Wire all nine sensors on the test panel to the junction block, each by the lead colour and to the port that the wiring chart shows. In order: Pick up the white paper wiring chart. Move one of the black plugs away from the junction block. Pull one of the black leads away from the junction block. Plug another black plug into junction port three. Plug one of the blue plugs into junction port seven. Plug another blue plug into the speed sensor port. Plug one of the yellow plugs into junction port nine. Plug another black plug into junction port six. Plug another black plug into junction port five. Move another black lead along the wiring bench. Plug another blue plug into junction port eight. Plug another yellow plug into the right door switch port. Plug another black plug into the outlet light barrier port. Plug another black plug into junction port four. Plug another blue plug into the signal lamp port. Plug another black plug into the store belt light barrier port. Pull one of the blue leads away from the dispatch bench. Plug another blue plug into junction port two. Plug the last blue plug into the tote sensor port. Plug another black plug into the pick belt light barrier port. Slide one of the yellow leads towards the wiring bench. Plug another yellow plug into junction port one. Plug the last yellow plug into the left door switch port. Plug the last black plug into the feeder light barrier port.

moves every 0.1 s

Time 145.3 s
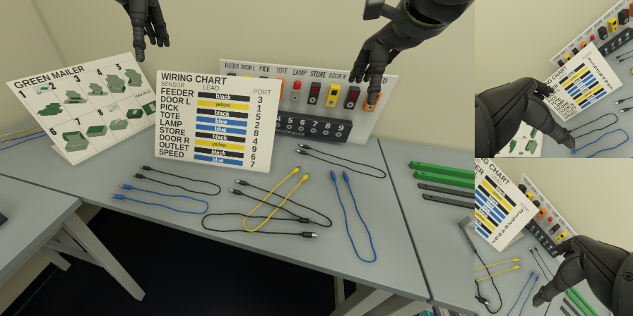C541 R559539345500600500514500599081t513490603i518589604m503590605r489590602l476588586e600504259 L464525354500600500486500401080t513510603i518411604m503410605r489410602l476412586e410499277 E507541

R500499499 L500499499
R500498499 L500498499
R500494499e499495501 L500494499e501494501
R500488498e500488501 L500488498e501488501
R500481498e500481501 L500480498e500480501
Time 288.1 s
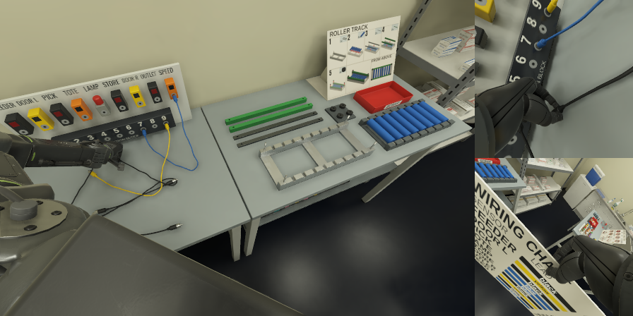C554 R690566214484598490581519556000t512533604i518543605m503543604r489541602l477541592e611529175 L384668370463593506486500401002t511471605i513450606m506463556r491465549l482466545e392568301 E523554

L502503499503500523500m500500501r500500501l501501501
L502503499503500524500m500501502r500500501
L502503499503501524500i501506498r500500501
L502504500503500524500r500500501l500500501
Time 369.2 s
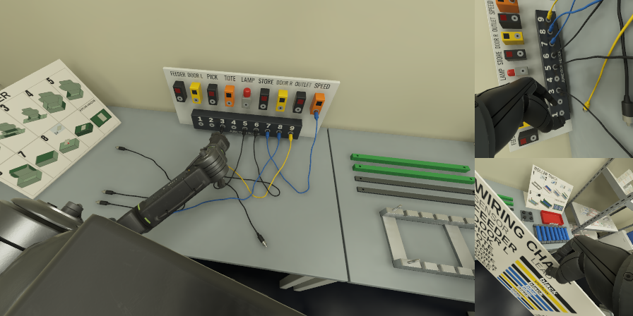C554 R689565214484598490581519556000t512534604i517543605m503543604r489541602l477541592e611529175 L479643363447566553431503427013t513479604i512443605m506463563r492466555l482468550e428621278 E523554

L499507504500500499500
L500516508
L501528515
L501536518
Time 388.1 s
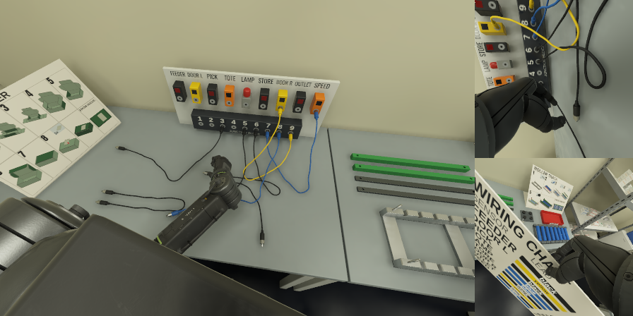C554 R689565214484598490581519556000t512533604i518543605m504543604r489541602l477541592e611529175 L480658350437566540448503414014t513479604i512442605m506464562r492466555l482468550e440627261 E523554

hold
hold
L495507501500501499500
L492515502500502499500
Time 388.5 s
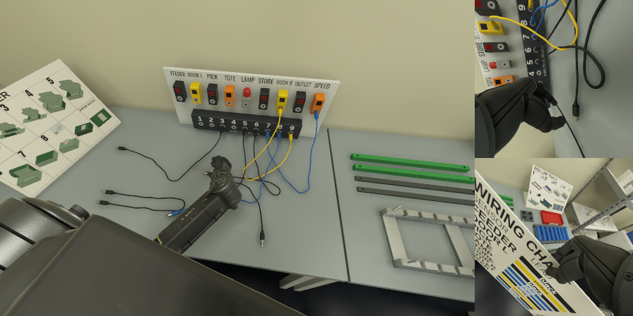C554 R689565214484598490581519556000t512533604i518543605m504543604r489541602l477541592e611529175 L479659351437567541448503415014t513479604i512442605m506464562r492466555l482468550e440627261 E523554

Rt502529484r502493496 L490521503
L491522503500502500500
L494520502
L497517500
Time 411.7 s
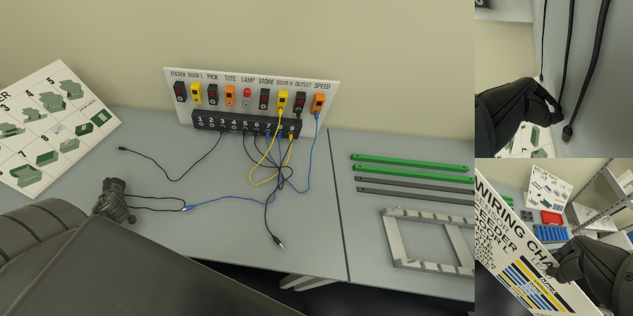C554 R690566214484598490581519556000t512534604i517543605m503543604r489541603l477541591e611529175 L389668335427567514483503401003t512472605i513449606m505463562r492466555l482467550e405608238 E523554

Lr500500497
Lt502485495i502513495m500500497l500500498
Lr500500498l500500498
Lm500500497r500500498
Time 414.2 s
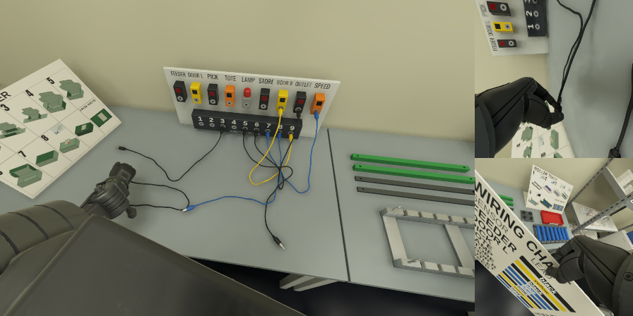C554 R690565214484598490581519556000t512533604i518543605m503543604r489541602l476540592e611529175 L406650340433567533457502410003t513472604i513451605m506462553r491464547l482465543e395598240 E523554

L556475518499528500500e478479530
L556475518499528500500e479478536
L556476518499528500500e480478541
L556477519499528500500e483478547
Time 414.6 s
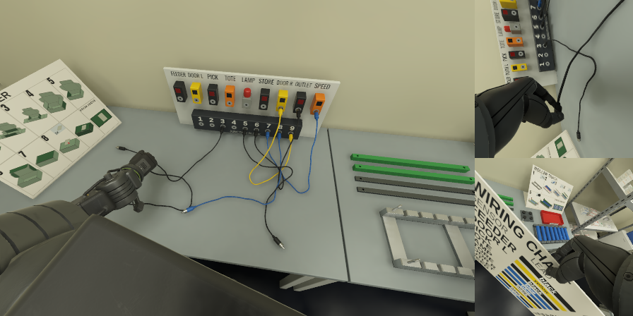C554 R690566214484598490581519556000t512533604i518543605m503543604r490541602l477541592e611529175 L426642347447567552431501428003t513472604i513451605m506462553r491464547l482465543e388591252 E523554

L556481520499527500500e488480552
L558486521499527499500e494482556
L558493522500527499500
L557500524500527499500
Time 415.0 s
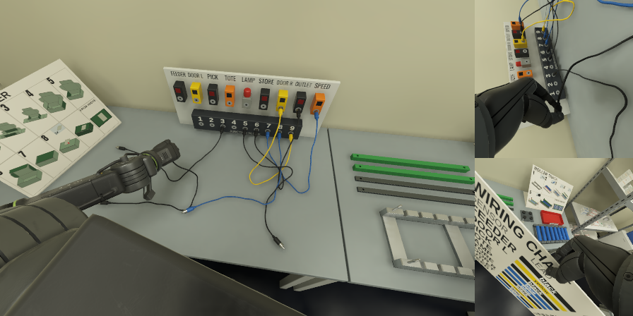C554 R690565214484598490581519556000t512533604i518543605m503543604r490541602l477541592e611529175 L447637353465567565412500453003t513472604i513451605m506462553r491464547l482465543e386586270 E523554

L556507525500525499500
L555512526500524499500
L555516526500523499500
Rt502530483l501499499 L554518526500523499500
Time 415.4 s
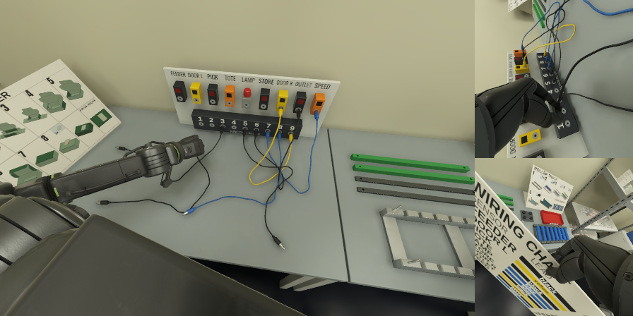C554 R690566214484598490581519556000t512533604i518543605m503543604r490541602l477541592e611529175 L465640361482567572403500476003t513472604i513451605m506462553r491464547l482465543e392589286 E523554

L554520526500523499500
L552520528499522499500
L548519531500520499500
L540516534500516499500
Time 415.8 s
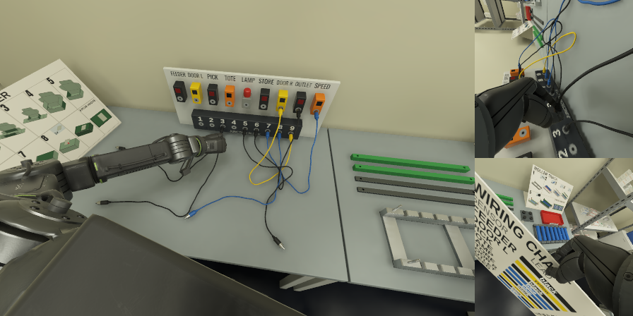C554 R690566214484598490581519556000t512533604i518543605m503543604r490541602l478540591e611529175 L486648371503567574400500504003t513472604i513451605m506462552r491464547l482465543e404592301 E523554

L529512535500511499500
L518509534500507500500
L510506532
L504503525
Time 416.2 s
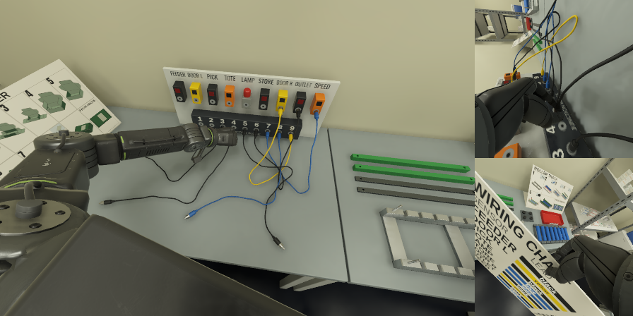C554 R689566214484598490581519556000t513533604i518543605m503543604r490541602l477540591e611529175 L494652381511567573401500514003t513472604i513451605m506462552r491464547l482465543e416586315 E523554

L500500515
L499499506
hold
hold
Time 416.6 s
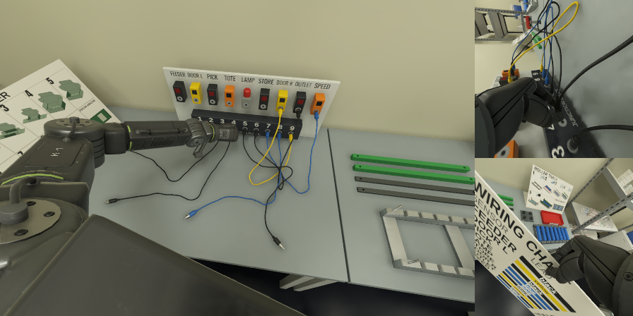C554 R689566214484598490581519556000t513533604i518543605m503543604r490541602l477540591e611529175 L495652386511567573401500515003t513472604i513451605m506462552r491464547l482465543e419583318 E523554

hold
hold
hold
L499499499
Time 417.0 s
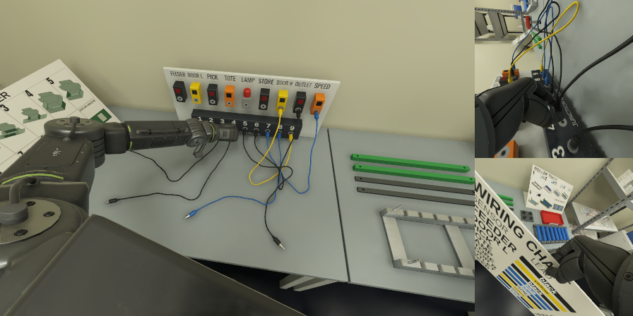C554 R689566214484598490581519556000t513533604i518543605m503543604r490541602l477540591e611529175 L495652386511567573401500515003t513472604i513451605m506462552r491464547l482465543e419583318 E523554

hold
hold
hold
Ri498478487r500497499 L500503501
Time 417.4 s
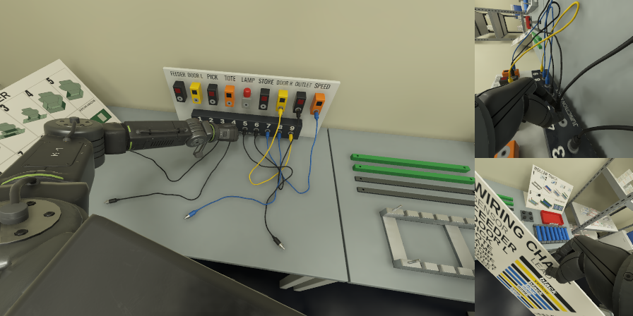C554 R689566214484598490581519556000t513533604i518543605m503543604r490541602l477540591e611529175 L495652386511567573401500515003t513472604i513451605m506462553r491464547l482465543e419583318 E523554

L500506504
L501509506
L501510507t500485495
L501507507
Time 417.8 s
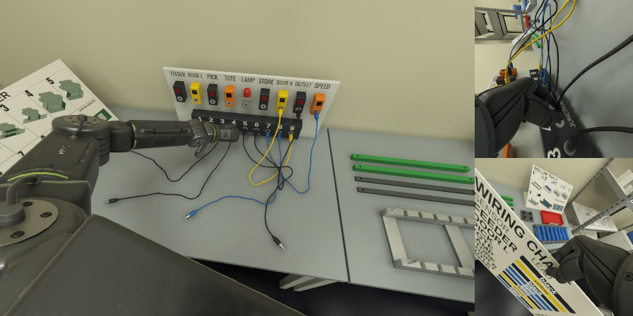C554 R689566214484598490581519556000t512534604i517543605m503543604r489541602l478540591e611529175 L496655388511567573401500515003t513472604i513451605m506462552r491464547l482465543e422583320 E523554

Rr501496498l499500500 L500504507
L500501506
L499500506
L499500505
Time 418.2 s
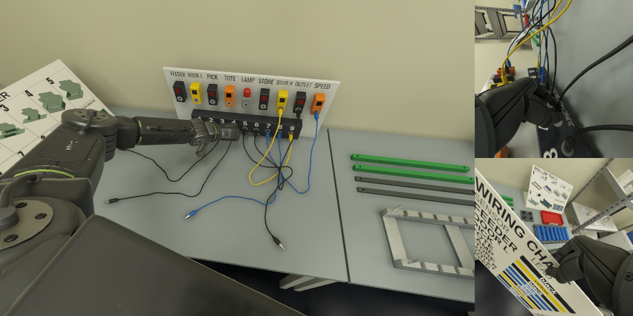C554 R689566214484598490581519556000t512534604i517544605m503543604r489541602l477540591e611529175 L497656391511567573401500515003t513472604i513451605m506462552r491464547l482465543e425581322 E523554

L499500505
L499500505
L499500505
hold
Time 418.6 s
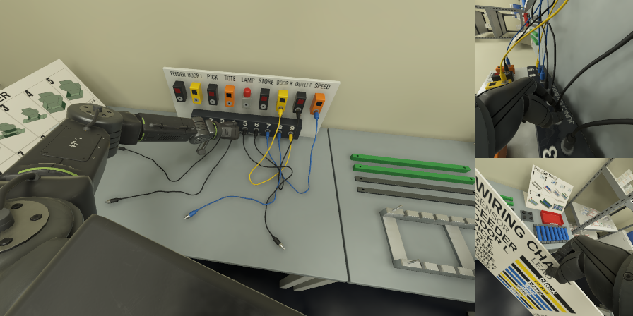C554 R689565214484598490581519556000t512534604i517544605m503543604r489541602l476540591e611529175 L497656392511567573401500515003t513472604i513451605m506462552r491464547l482465543e428580324 E523554

L499500502
hold
hold
hold
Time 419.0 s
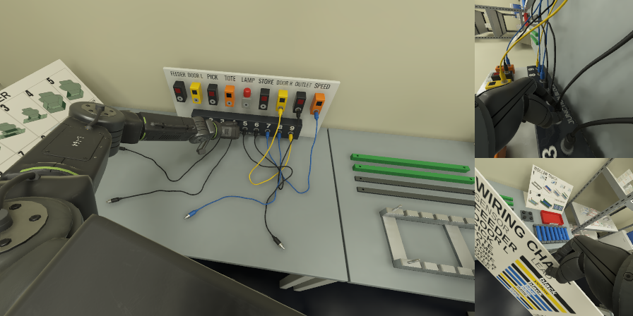C554 R689566214484598490581519556000t512534604i517544605m503543604r489541602l476540591e611529175 L497657393511567573401500515003t513472605i513451605m506462552r491464547l482465543e428579325 E523554

Lt500482493i503516494
Lt502472487i505525488m500501501r500500501l500501501
L498500504t503467483i506530484
L498500507i506530483
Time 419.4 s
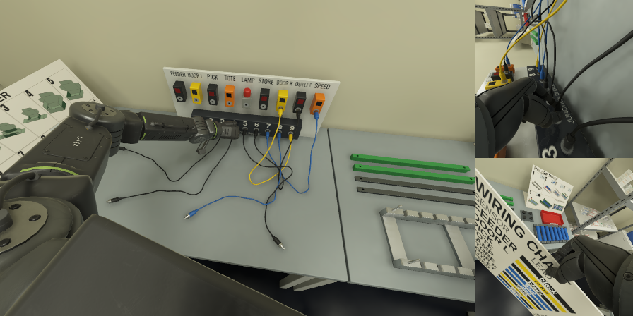C554 R689566214484598490581519556000t512534604i517544605m503543604r489541602l476540591e611529175 L497657393511567573401500515001t514471604i514451605m506463553r491464547l481465543e428579325 E523554

L498500509t503468483r500500499l501500500
L498500510m500499499
L497500510
L497500508
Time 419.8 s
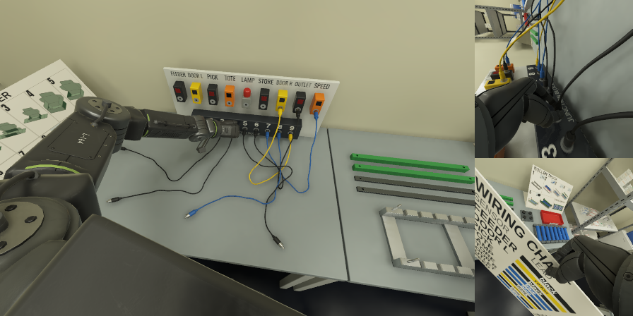C554 R689566214484598490581519556000t512534604i517544605m503543604r489541602l476540591e611529176 L497657395511567573401500515001t515470604i514451605m506462553r491464547l482465543e431578327 E523554

hold
hold
hold
hold
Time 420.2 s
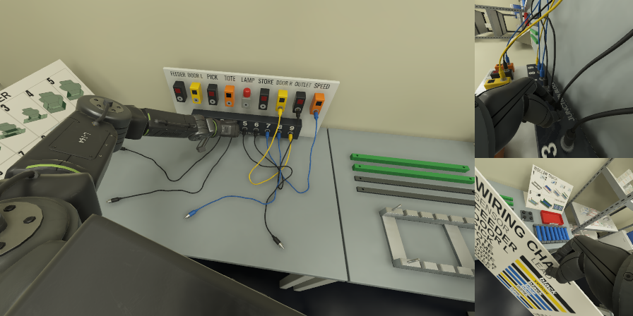C554 R689566214484598490581519556000t512534604i517543605m503543604r489541602l476540591e611529175 L497657396511567573401500515001t514470604i513451605m506462552r491464547l482465543e431577327 E523554

L498500502
L499500499
L499500496
L500499494
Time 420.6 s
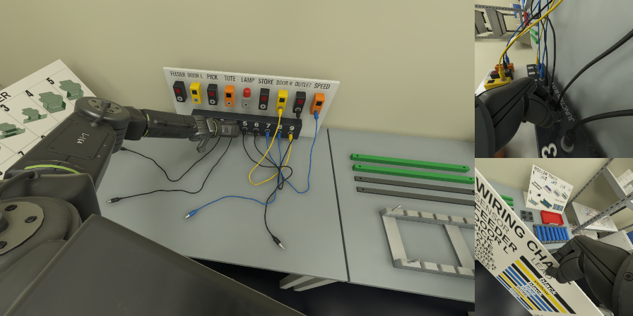C554 R689566214484598490581519556000t512534604i517544605m503543604r489541602l476540591e611529175 L497657395511567573401500515001t514470604i513451605m506462552r491464547l482465543e430578326 E523554

hold
Rt501530482l501500500
hold
hold
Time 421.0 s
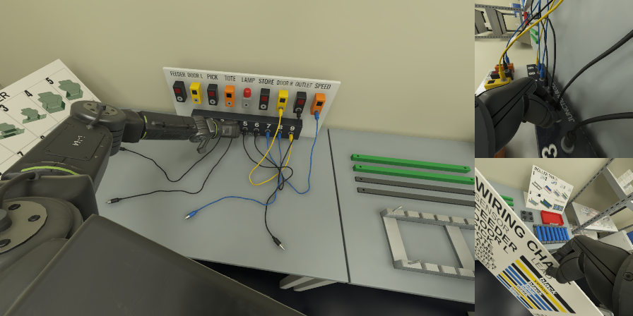C555 R689565213484598490581519556000t512534604i517544605m503543604r489541602l477541591e611529174 L497656393511567573401500515001t513470604i513451605m506462552r491464547l482465543e429579324 E523554

hold
hold
L499500499t501483493i503517493
L500500501t501500500i500501500
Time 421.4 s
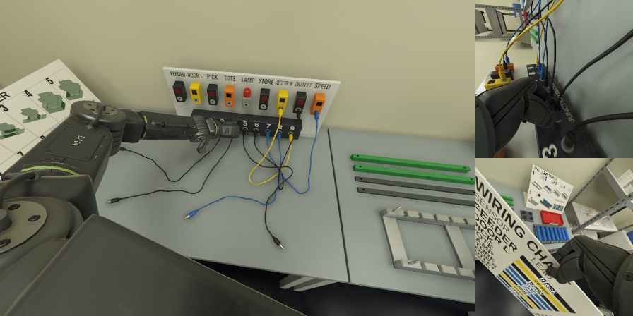C555 R689565213484598490581519556000t512534604i517544605m503543604r489541602l477541591e611529174 L497656394511567573401500515001t513470604i513451605m506462552r491464547l482465543e429579324 E523554

L500499502t500501500i500499500
Lt500501500i500498500
Lt500501500i500498500
L499500500t500502500i500498500
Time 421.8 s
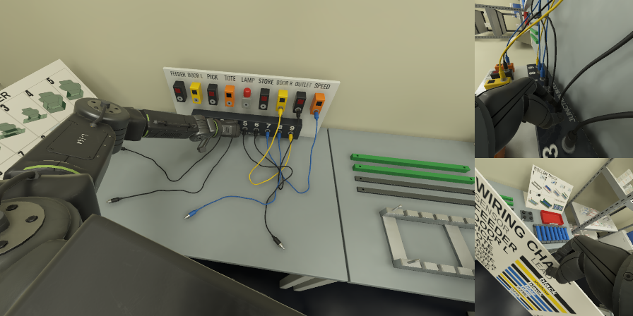C554 R689566214484598490581519556000t512534604i517544605m503543604r489541602l477541591e611529175 L497656395511567573401500515006t513473605i513448606m506462552r491464547l482465543e430578326 E523554

Lt499507500i499493500m500501504r500500502l500500501
L498499498i499495500m500500504r500501503l500501504
L498491495t500504500m500503505r500502506
L497484490i500499500m500501505l500501502
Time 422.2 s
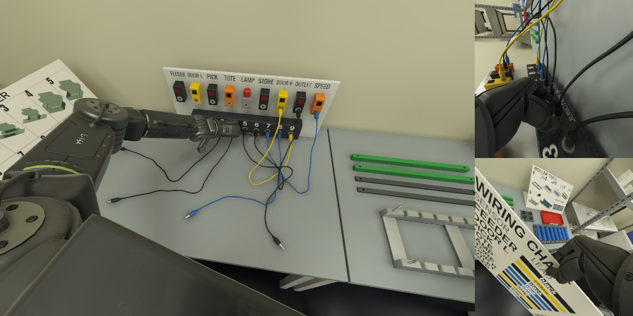C554 R689566214484598490581519556000t512534604i517544605m503543604r489541602l477541591e611529174 L497656394511567573401500515014t512480605i512443606m506463556r491465550l482466546e429578325 E523554

L493477485500498499500m500499503r500500503l500500501
L487475482499496499500m500499503r500500502l500500501
L474473477497490499500r500500502
L461472475496485499500m499501503l500500501
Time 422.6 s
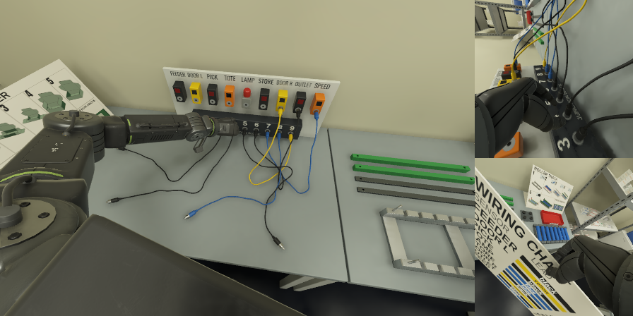C554 R689565214484598490581519556000t512534604i517544605m503543604r489541602l477541591e611529174 L494648388508569572401501510014t513480605i513442606m506463561r491466554l481466548e417581318 E523554

L450471473495480499500m499500502l500500501
L445471473495478499500r500500501
L445471472495478499500l501500501
L446472471495478499500
